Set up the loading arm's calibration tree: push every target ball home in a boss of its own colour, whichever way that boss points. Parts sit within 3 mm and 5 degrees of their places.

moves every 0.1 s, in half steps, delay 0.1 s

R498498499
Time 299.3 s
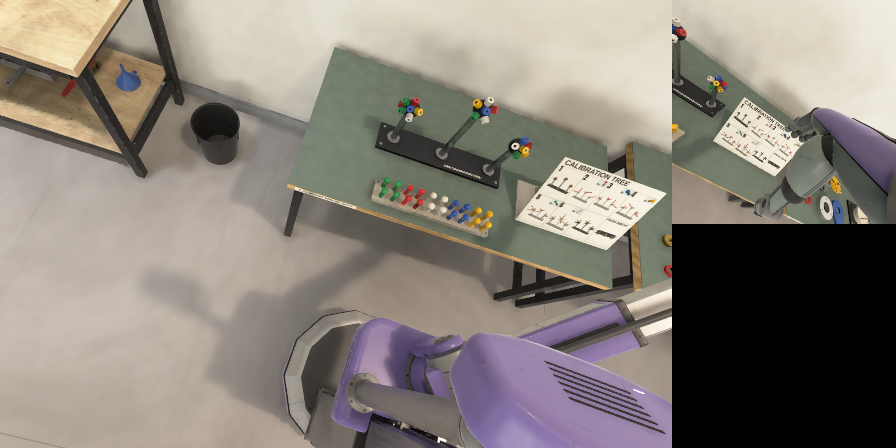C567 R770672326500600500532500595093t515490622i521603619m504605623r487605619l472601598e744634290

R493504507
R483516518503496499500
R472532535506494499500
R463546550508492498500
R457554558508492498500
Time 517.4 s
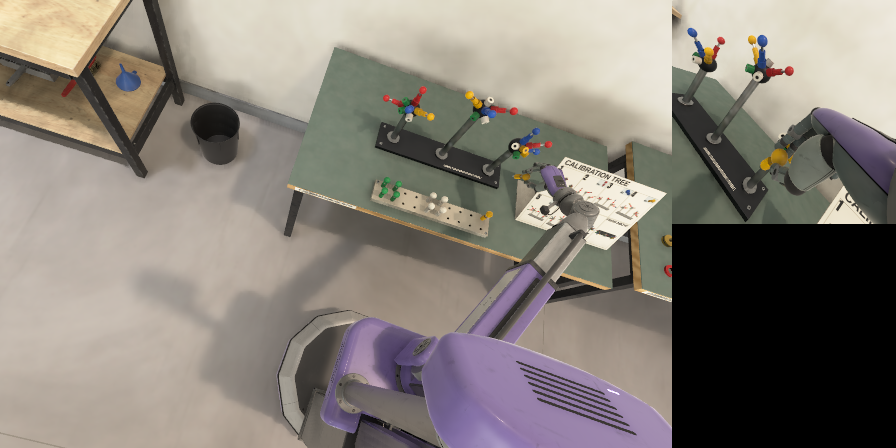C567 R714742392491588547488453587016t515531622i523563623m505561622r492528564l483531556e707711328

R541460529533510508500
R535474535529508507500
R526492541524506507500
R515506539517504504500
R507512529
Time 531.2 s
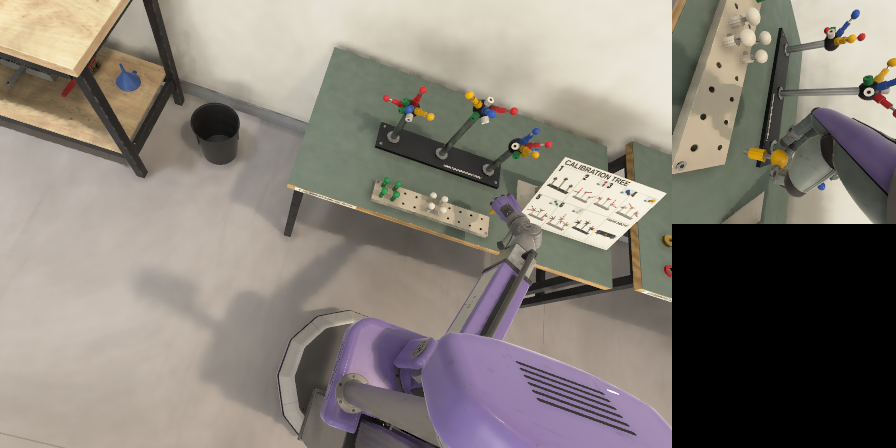C567 R706774376554574540441499581017t514529622i523562623m506561622r492529564l483531557e681729317

R527454513517504521500
R533472515521504526500t502525490i498485496m500488495
R537484517523506527500t503528488i498483495m500486493
R535490516523506527500t503531486i497481494m500484492
R535494516525506528500t504531486i497483494
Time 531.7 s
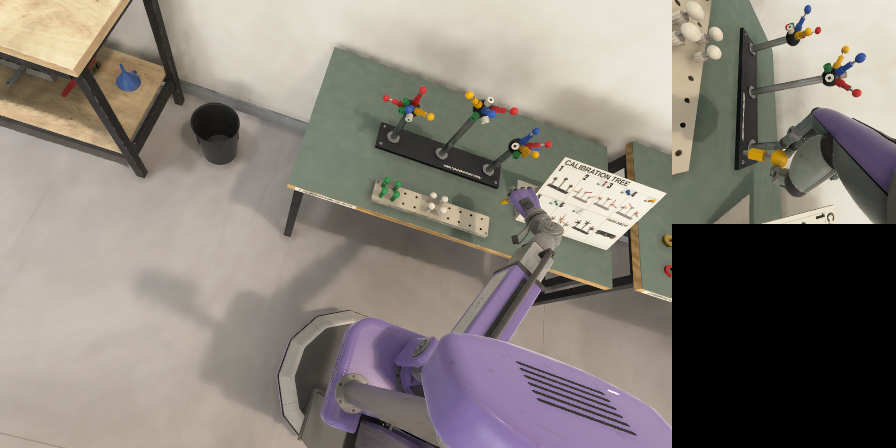C567 R712763380542577548447477582016t513529622i524561623m506561623r492529564l483531557e691725317

R535494516525506528500
R535494516523506527500t506532486
R535494516523506527500t506529488i496486496m497486494l501500500
R535494516525508528500t506523491i497490497m497489495
R535496516522508529500
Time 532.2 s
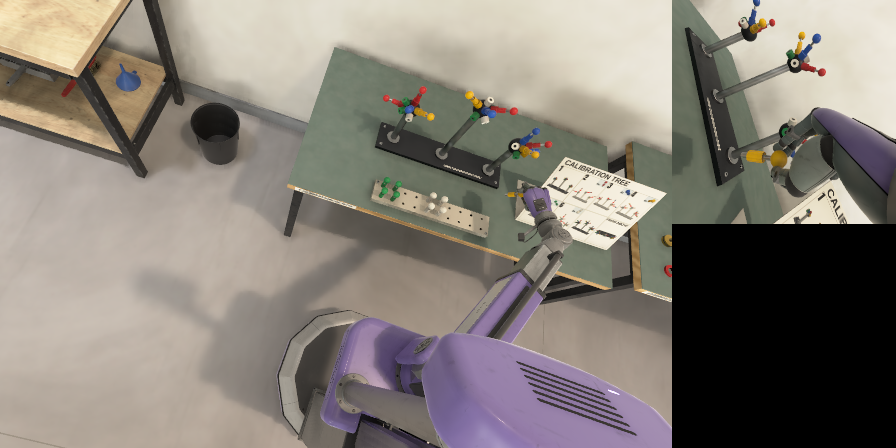C567 R721761385525574562461449576016t512529622i525560622m508561623r492529564l483531556e703732317

R533496515522506529500t506525490i498488496
R533494515525506528500t505524491i498489497
R535496516525506528500t505525490i497487496
R534496518523506527500t505528488i497485495m500487494
R534496518523506527500t504526490i497485496m500488495
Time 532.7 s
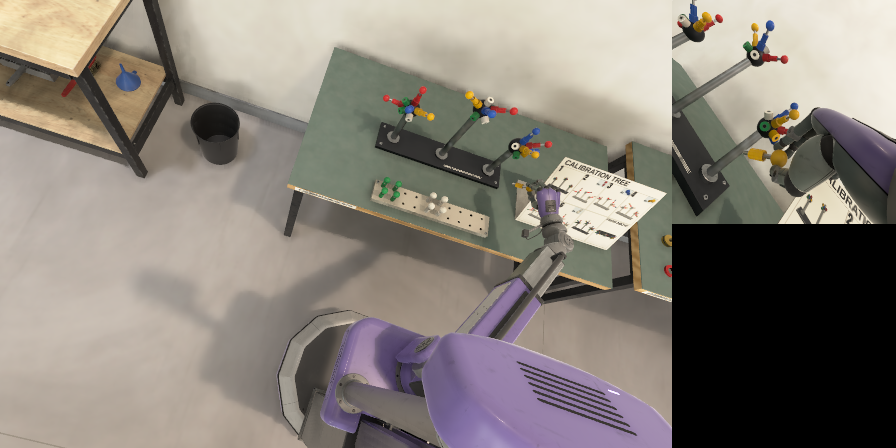C567 R729760390511564576481427565017t514529622i524561623m506560622r492529564l483531556e713741319

R532496516523508527500t504524490i497486496m500489495
R532496516523508527500t504527488i497485495m499487494
R531496518525506528500t505531486i497484494m499486493
R531496518523506530500t505532485i497482494m499485493
R531496518522506529500t505531486i496482494
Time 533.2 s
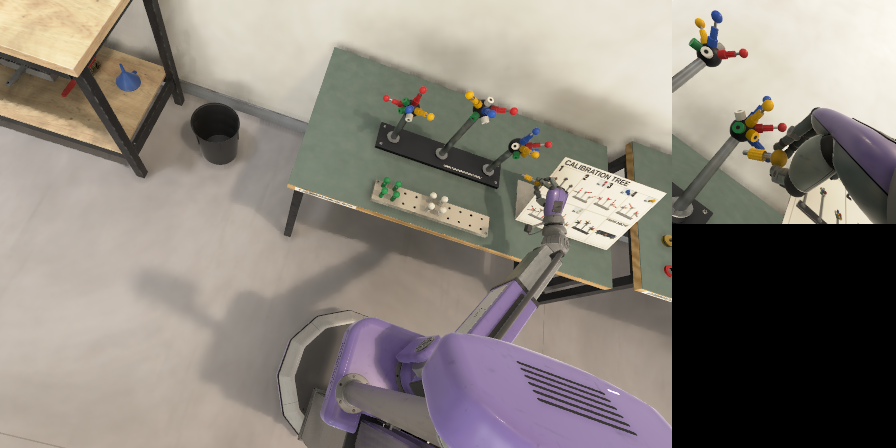C567 R738759395501549587505413549016t514529622i525561623m506560622r492529564l483531556e720751323

R529496517521506526500t504524491i496486496m500489495
R523498520521506523500
R511498527517506521500t505527489i496485495m499488494
R498498528512504515500t504526490m499489495
R489496524507502507500t504523491i497487496m499490495
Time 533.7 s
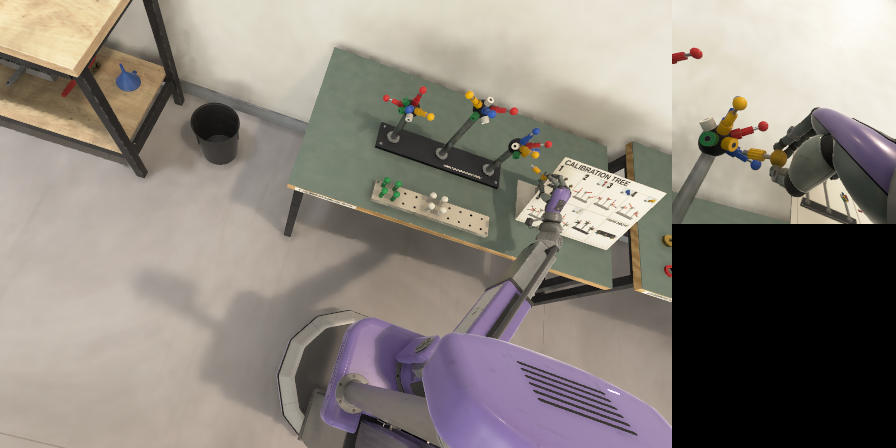C567 R744758401496532594528410532016t514529622i525561623m506560622r492529564l483531556e724760330

R487496516m500491496
hold
R497498501
hold
hold
R496498502
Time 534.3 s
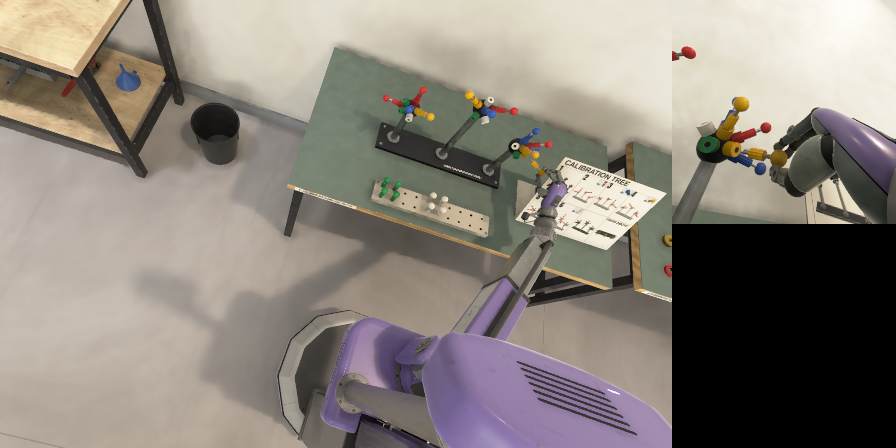C567 R743758405496529595531410529016t515529622i524561623m506560622r492529564l483531556e721761333

R492496509500498500500
R491496511
R491496511
R491498511
R490498508
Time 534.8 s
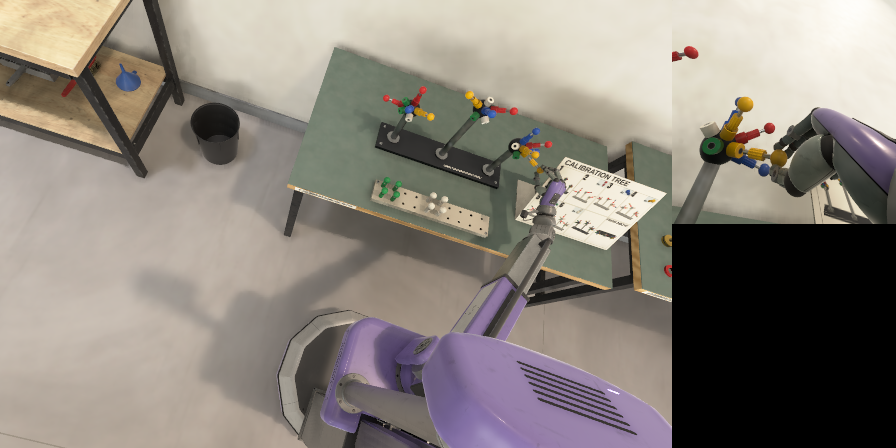C567 R741758407495529595531410530016t515529622i524561623m506560622r492529564l483531556e721761335

R491496506
R494496506
R495496504
R497498501
hold
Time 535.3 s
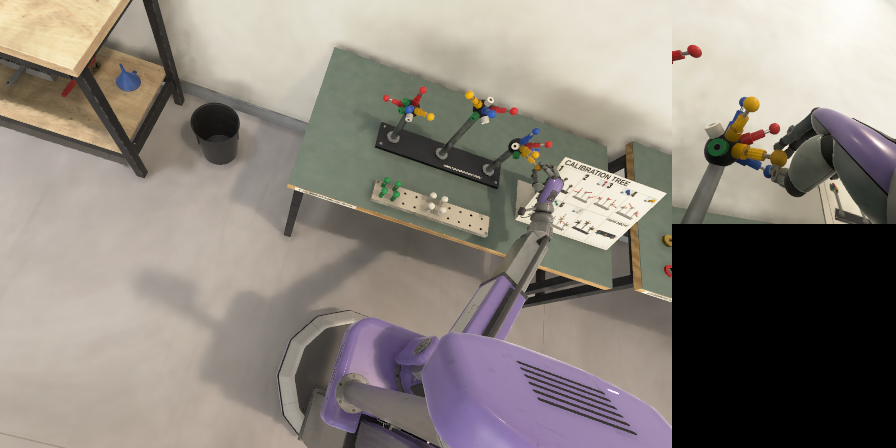C567 R739757409495530595531410530016t515529622i525561623m506560622r492529564l483531556e719761337

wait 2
R497498501
R495498504
R494498506
R494498506t503522492i497486496
R494496506
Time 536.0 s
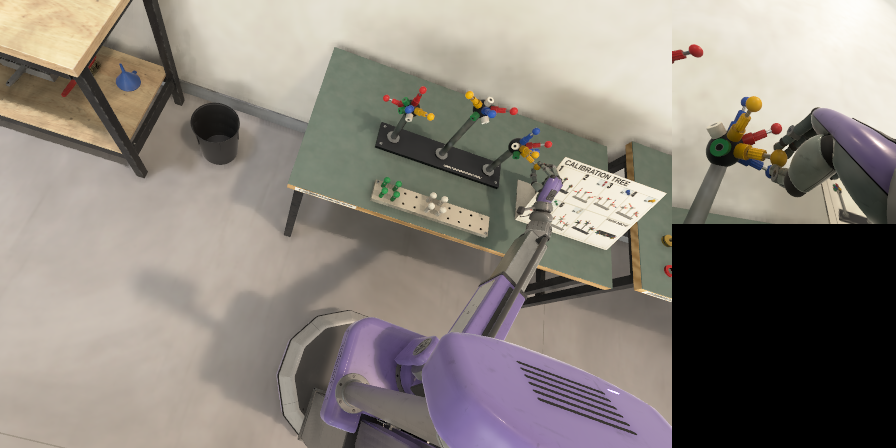C567 R739758410495529595531410530016t515529622i525561623m506560622r492529564l483531556e718761338

R493496503
R493498503t503524491i497485496m500490496
R494498506t504528489i497484495m499489495
Rt504531486i496483494m499487494
Rt505532486i496482494
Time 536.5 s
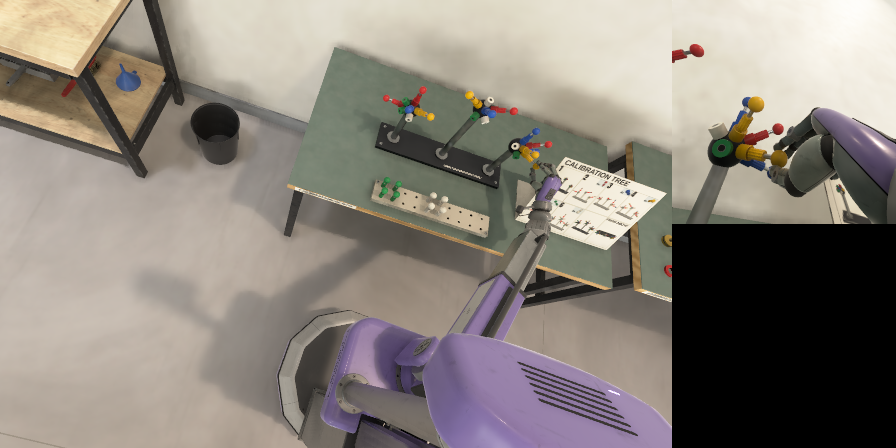C567 R738758411495529595531410529016t514529622i524560622m506559622r492529564l483531556e718761339

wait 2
R499498502
R500498500
R502498497
R502498497
R502498497t505529488i498483495m500489495
Rt504523491i498487496m501492497
Rt504526489i497485495m501491496
Rt504529488i496484495m500489495
Rt504532486i497481494m499487494
Rt502517494i499490497m500493497r500500499
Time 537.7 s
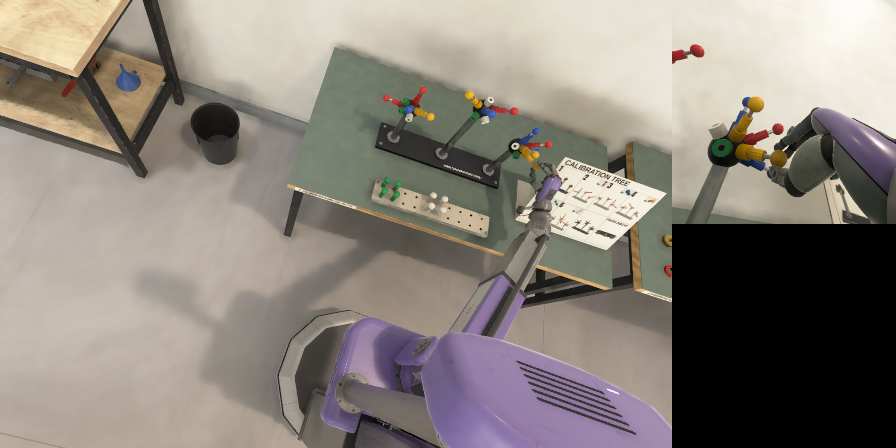C567 R738758411495529595531410530016t514529622i524561623m506559622r492529564l483531556e718761338

Rt500499500i500501500m501500500r499500500
Ri499501500m501501500r499500500
Rt500499500i499501500m500501500r500500499
Rm500501500r501500500
Rt500499499i499501500m500501499
Rt500496499i499504500m500505499l500500501
Rt500494499i499509500m500509500r499500504l499500505
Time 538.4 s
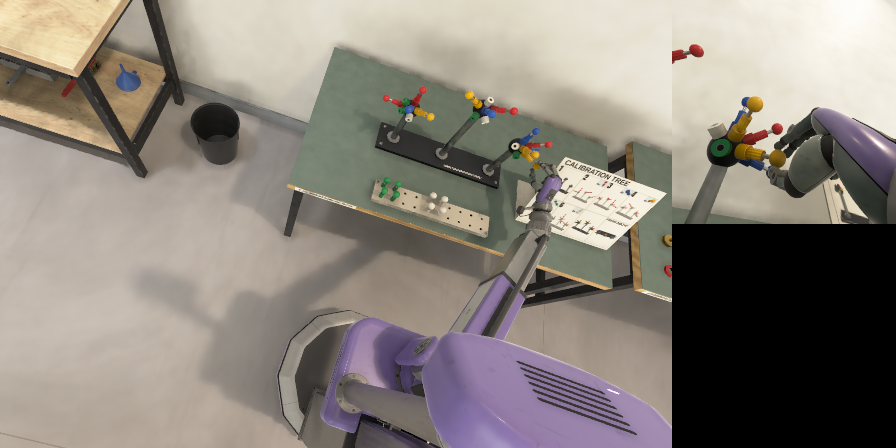C567 R738758410495529595531410530021t515526622i524564623m506562623r492529565l483531556e718761338

Rt500496500i500508500m500509501r499502509l500499507
Rt500500501i500505500l499501507
R500496493r500501506l500501504
R502494482r500501505l500502507
R504490472l500501506
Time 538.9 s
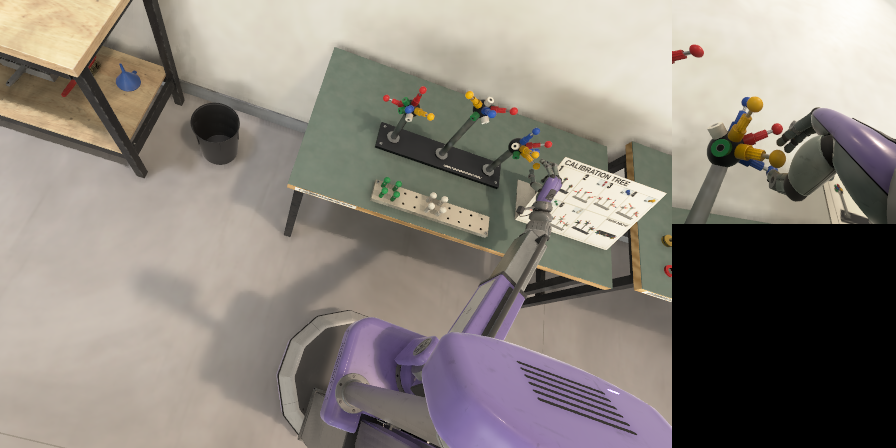C567 R738757410495529595531410530034t515522622i523572623m507571623r492530574l482531564e718761338

R507488464r500501503l500501506
R507488464l500501502
R506490468l500500502
R503494478l500500501
hold
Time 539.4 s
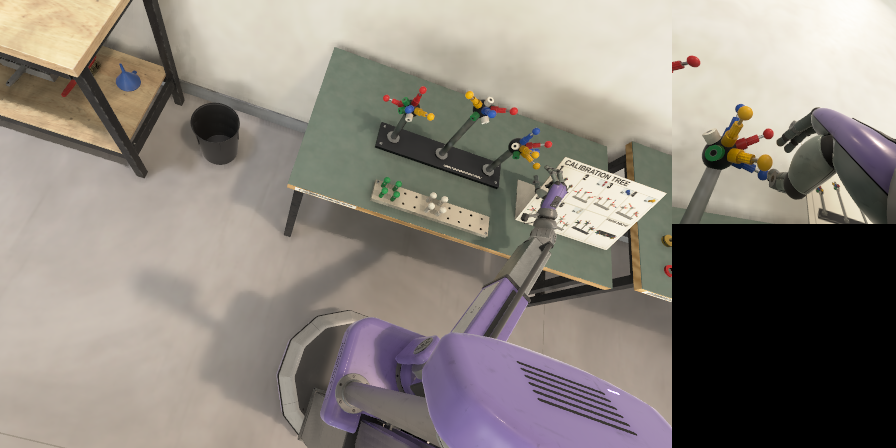C567 R740755402495529595531410530034t515523622i523572623m507571623r492531578l482532570e719759331

hold
hold
R489498498497496498500
R476498496495492497500
R459498497492488494500
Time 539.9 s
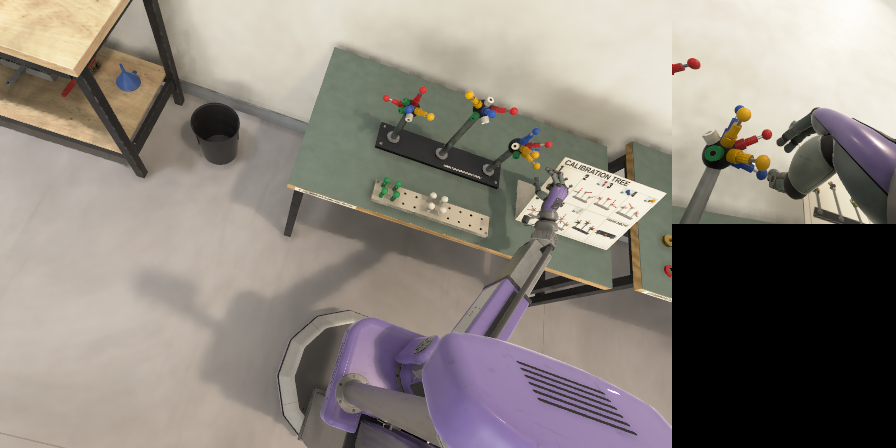C567 R739755401494530595530410531034t515523622i523572623m507571623r492531578l482532570e719758329

R443498496487484494500
R427498495484480492500
R416498493481476490500
R408498494479474488500
R402496495479472488500
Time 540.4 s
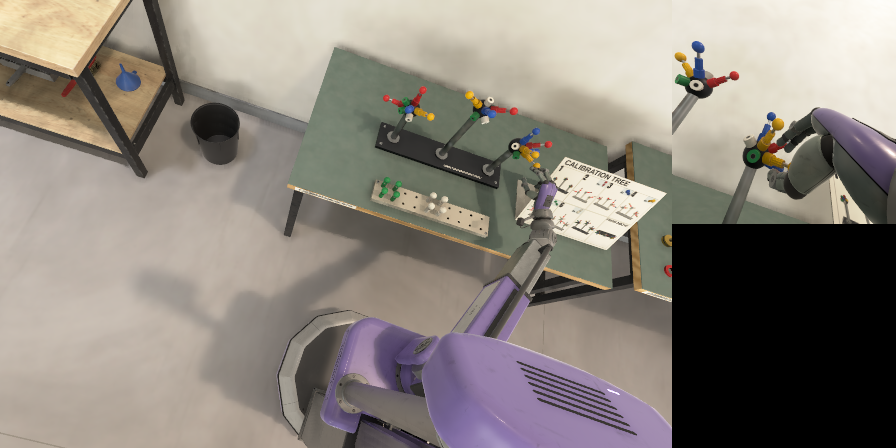C567 R723756400483542589519413545033t515523622i523572623m507571623r492531578l482532570e712752327

R402498495479472488500
R403498494477472487500
R401498494477472487500
R400496496479470488500
R401498497479470488500
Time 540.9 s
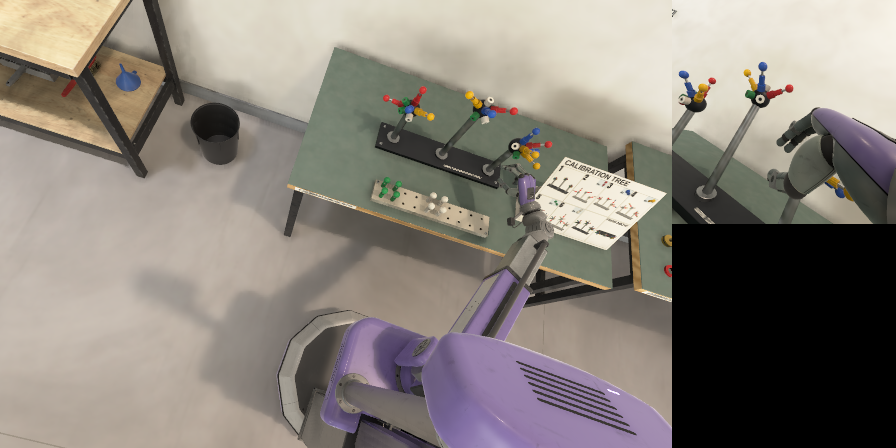C567 R698756398469561573497422563033t515523622i523572623m507571623r492531578l482532570e700742328

R403498498477472487500
R401498497477474487500
R400500499477476487500
R401502502478478486500
R400506503478480486500
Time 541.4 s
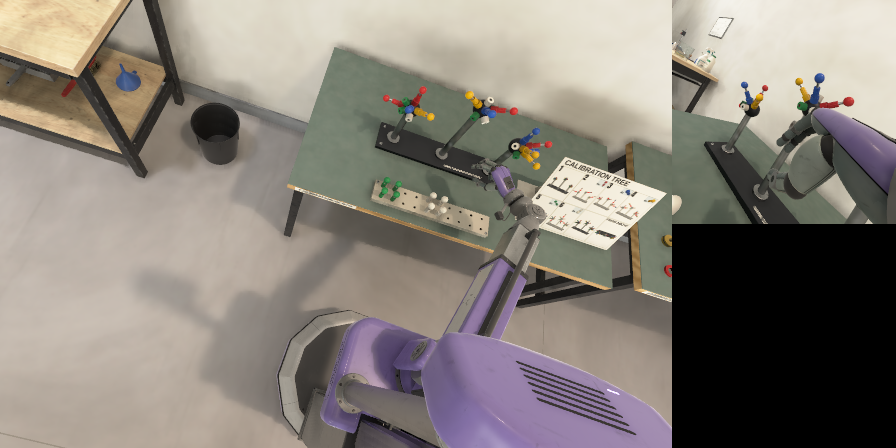C567 R672757397462577551473438573033t515523622i523572623m507571623r492531578l482532570e686732334

R400506503479482484500
R401508504478486483500
R402512507478490483500
R401514509479492481500
R401518512478496478500
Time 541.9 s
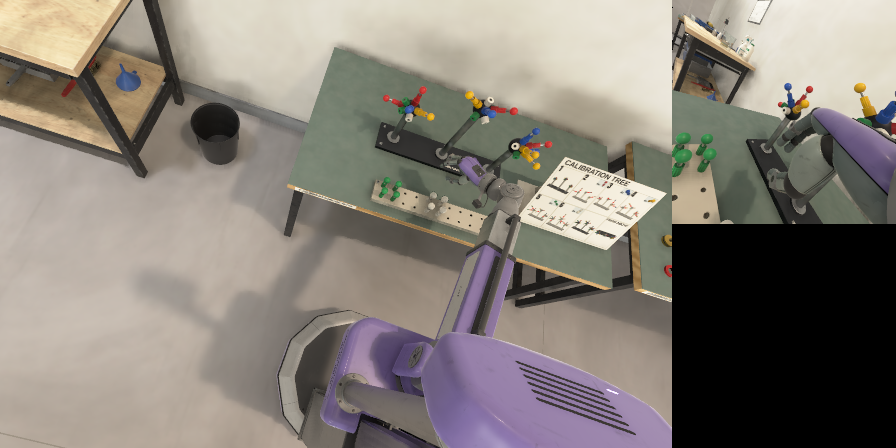C567 R646761398469590529454459579033t515523622i523572623m507571623r492531578l482532570e665724342

R400522513479498477500
R402524514481500478500
R402526514481502478500
R410530513481502478500
R420536509484502480500
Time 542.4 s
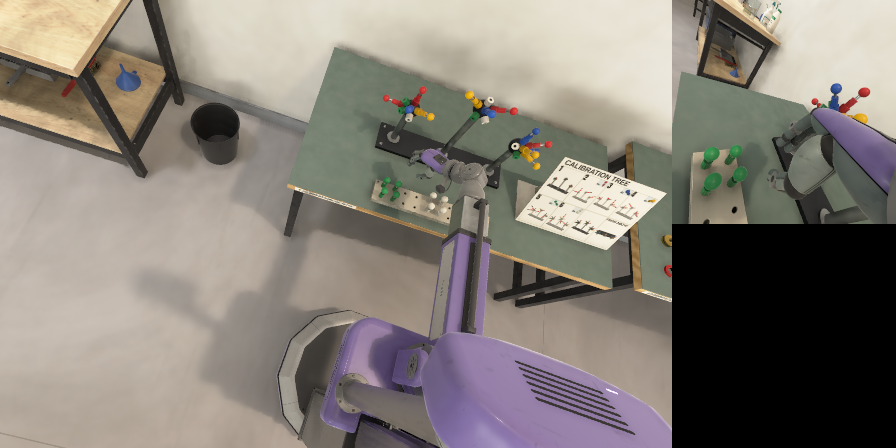C567 R621768401488599510448485584033t515523622i523572623m507571623r492531578l482532570e638720350

R437546504488502485500
R454554496491500489500
R476556493
R491556492
R502546494
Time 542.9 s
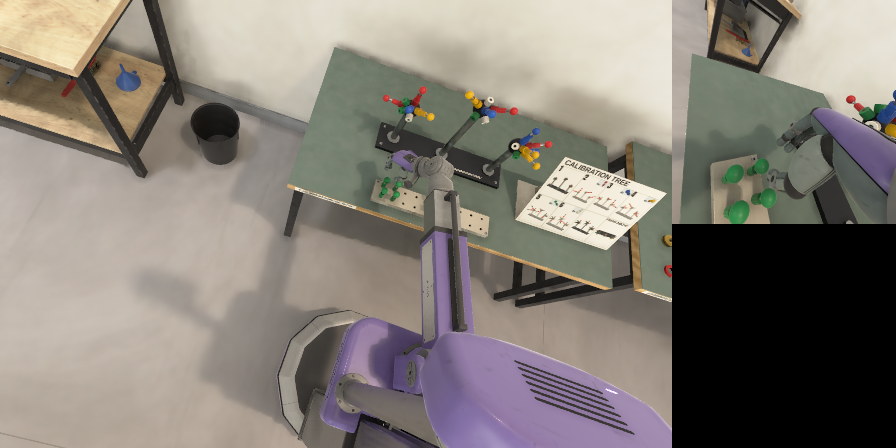C567 R606781402500600500447500585033t515523622i523572623m507571623r492531578l482532570e621727355

R502538497
R501530498
R501524498
R502512497
hold
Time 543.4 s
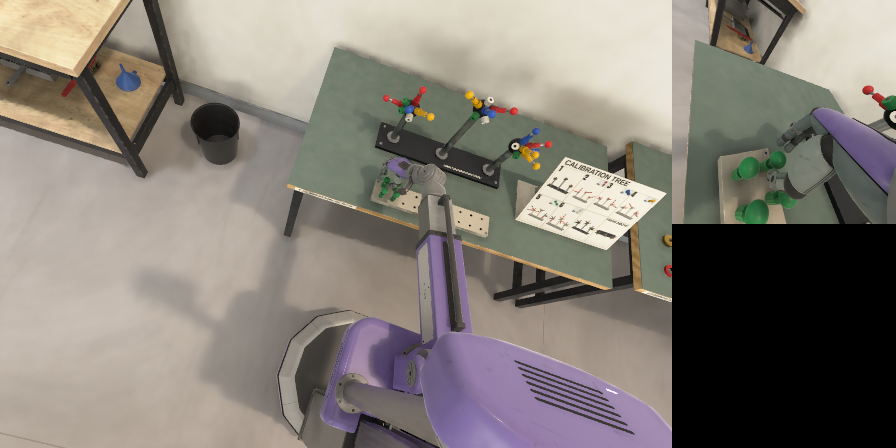C567 R606791401500600500447500585033t515523622i523572623m507571623r492531578l482532570e621735355

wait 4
R503498499
hold
hold
hold
Rt500505500i500497500m500496500
Rt500506500i500496500m500494500
Rt500506500i500496500
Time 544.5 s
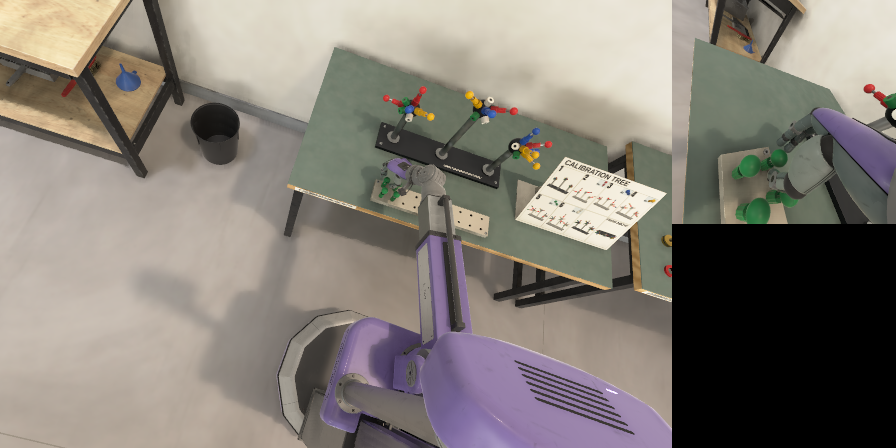C567 R606791401500600500447500585032t515524622i523572623m507571623r492531578l482532570e621735355

Rt500506500i500496500m500494500
Rt500505500i500496500m500494500
Rt500501500i500496500m500497500
Rt500500499i500495500m500500499
Rt500504499i500499500m500497499
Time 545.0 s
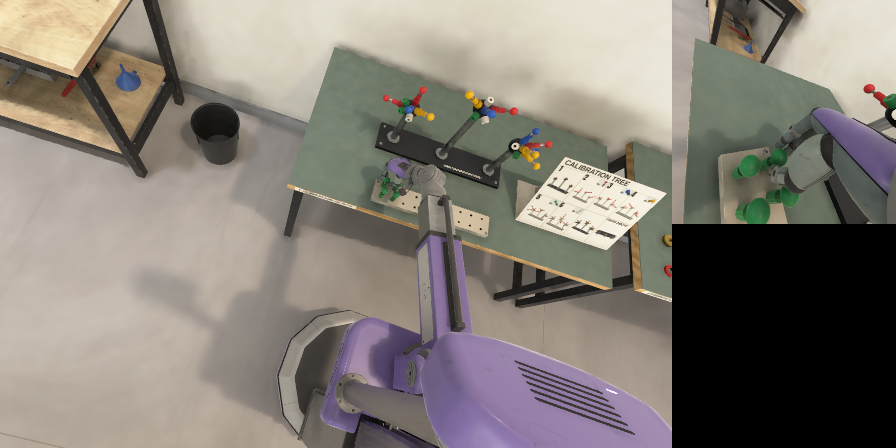C567 R606791401500600500447500585020t515529623i523566623m507564624r492531578l482532570e621735355

Rt502517495i499495499m499491497r500500498l500500499
Rt503526490i499490497m499486495r500499496l501499496
Rt503526489i499488496l502499496
Rm499486495r500499496l502499496
Rt502524490i498488497m499486494r500499496l502500496
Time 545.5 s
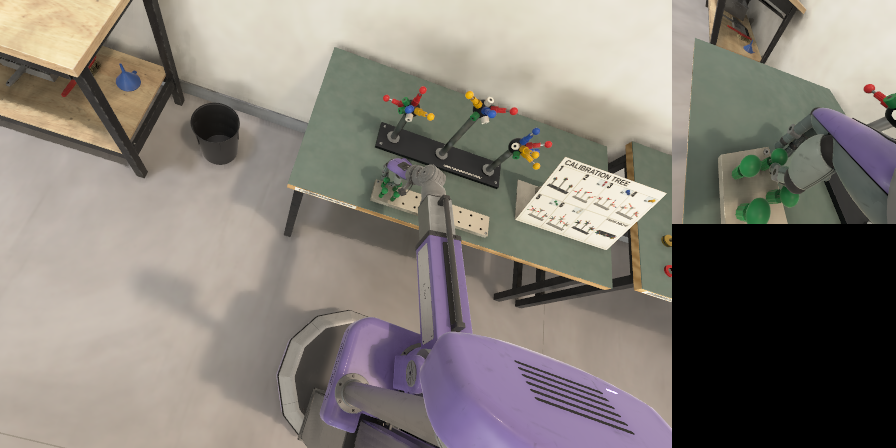C567 R606791401500600500447500585017t515532622i524564623m506563623r492531575l483531567e621736355

Rr500499496l501499496
Ri497487497r500499496l501499496
Rr500499496l500499496
hold
Rr500499496l500500498
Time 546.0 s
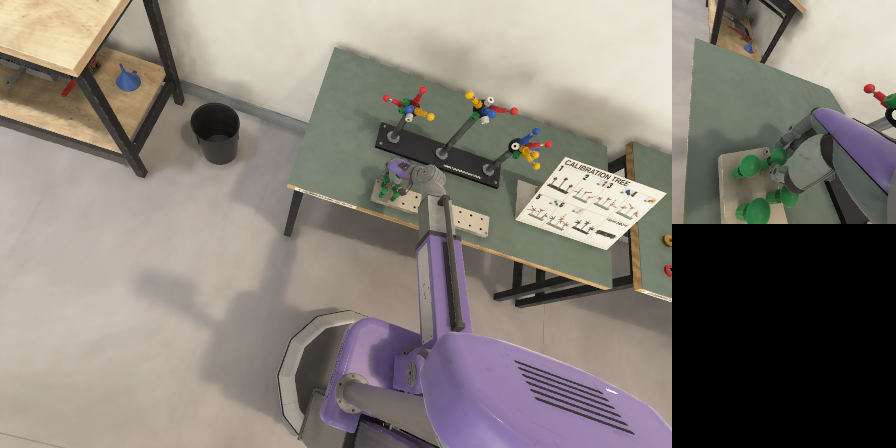C567 R606791401500600500447500585016t515532622i524565623m505562623r492529571l484530561e621736355

Rr500499496l500501498
hold
Rr500500496l500501499
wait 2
R501490498
R501480498
R501472498
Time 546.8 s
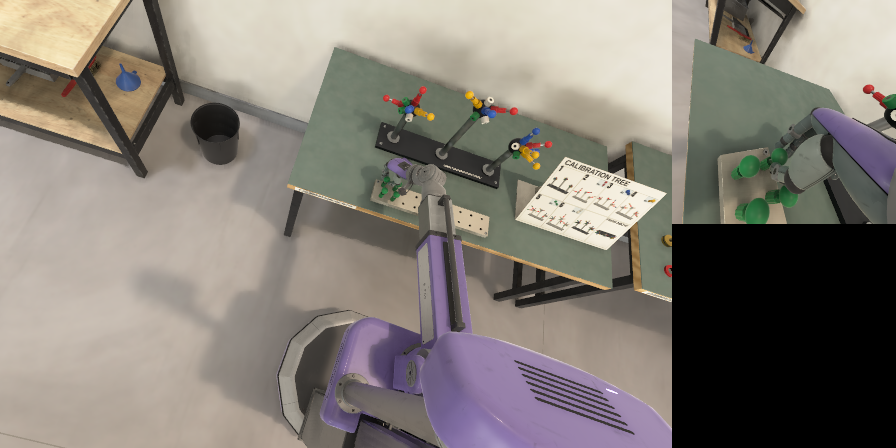C567 R606790401500600500447500585016t515532622i523565623m505562623r492528565l483531557e621735355

R501468498t501523490m501487494r500501498
R501464498
R500458500
R502444501
R501432503501500498500
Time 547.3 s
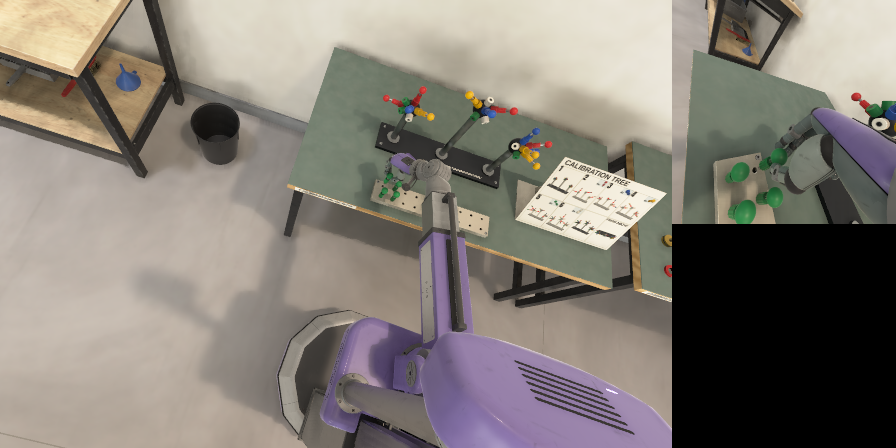C567 R606781402500600500447500585017t515532622i524564623m507562623r492529564l483531557e621728355

R500426507502500494500t502525490i498486496m499486494
R494426513502500489500t502526489
R487442520505500482500
R479462525509498472500t502527488i497486496m499485493
R477478528512498467500t503529487i497485496m499484493
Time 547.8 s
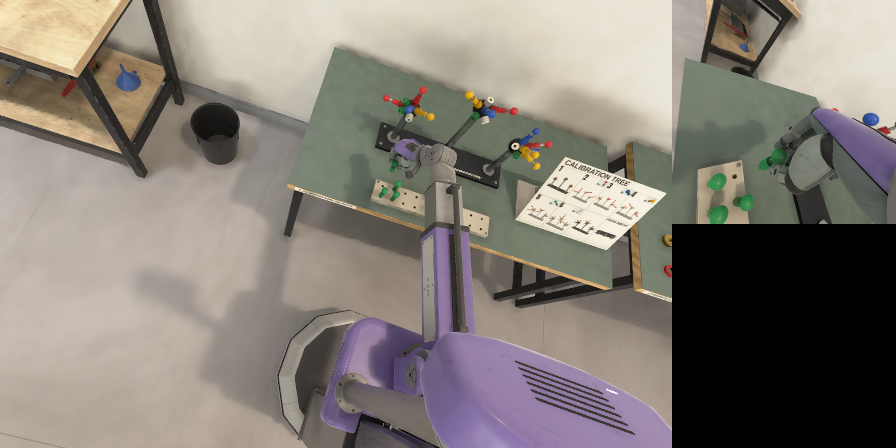C567 R605765405511599503447503585016t514532622i524564623m507562623r492529564l483531557e617713357

R475488527512498467500t504531486i497484495m499483492
R475492527512498467500t504532485i497483495m498482492
R475494527511496464500
R474494528511496464500
R474494528511498464500
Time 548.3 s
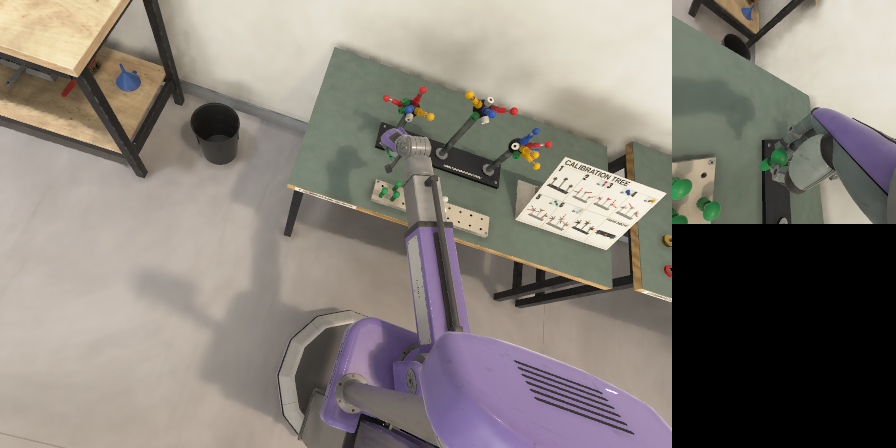C567 R599762413540591513447511584016t514532622i523564623m505561623r492529564l483531557e600711360

R476494530511498464500
R476496530511498464500
R474496528513498466500
R474496528513498466500
R475496527510496466500
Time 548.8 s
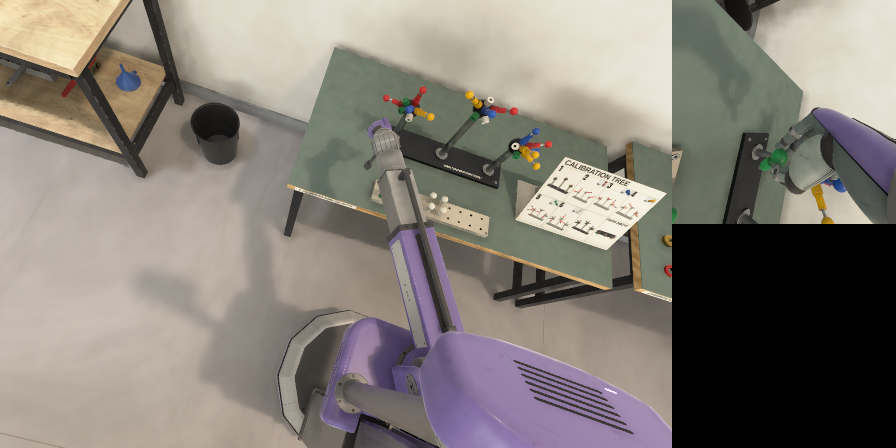C567 R593761422566572522451519585016t514532622i523564623m504561623r492529564l483531557e583715364

R477498528510496466500
R477498528511498464500
R477498528511498464500
R477498528511498464500
R476498530511496464500i498482494
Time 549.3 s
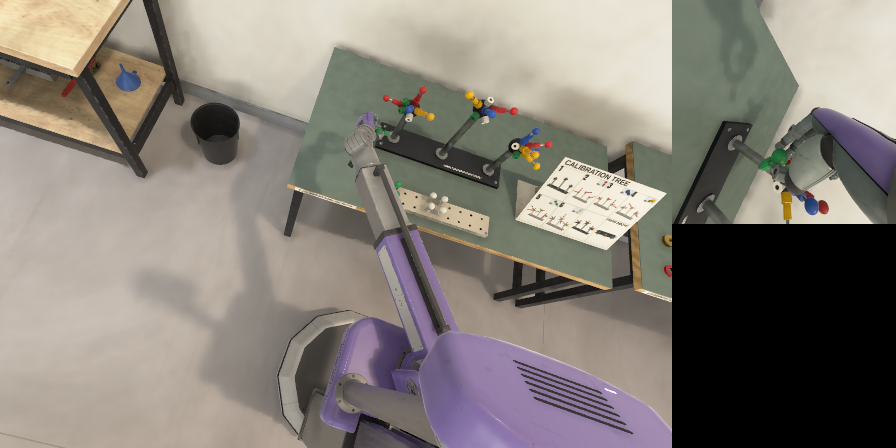C567 R588760430584546529456525586016t514532622i523564623m504561623r492529564l483531557e568722368

R479498529513496466500
R479498529511498464500
R483498529510498466500
R490498529511498469500
R511498531509498475500
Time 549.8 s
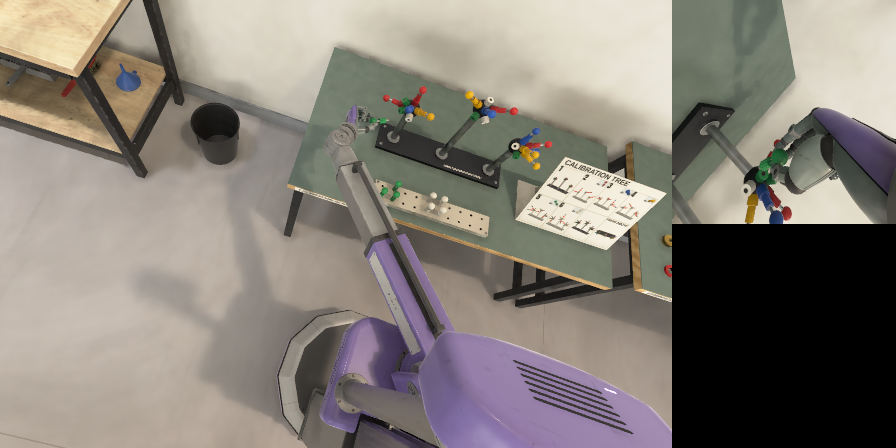C567 R582758439593516534463529588016t514532622i523564623m504561623r492529564l483531557e556733374

R525496528506498480500
R530498520503498488500
R527498510
hold
Rt503532485
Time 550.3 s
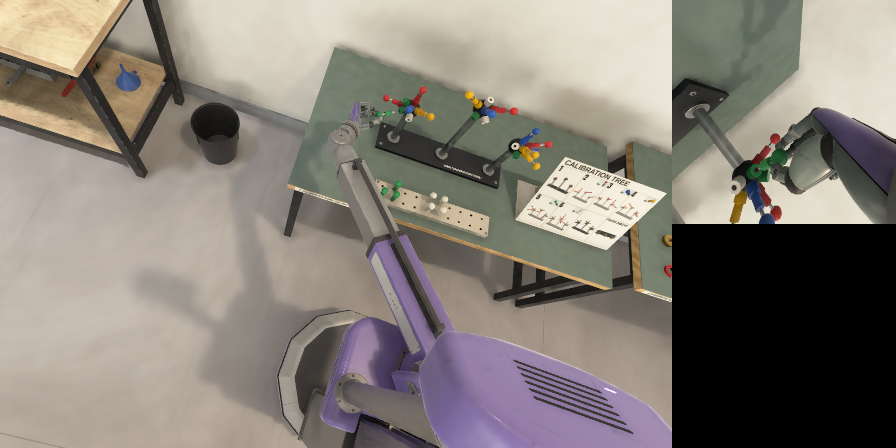C567 R588758444593503536465530589016t514532622i523564623m504561623r492529564l483531557e558739379

R501498498
hold
hold
R509496501500502500500
R514496504501504498500
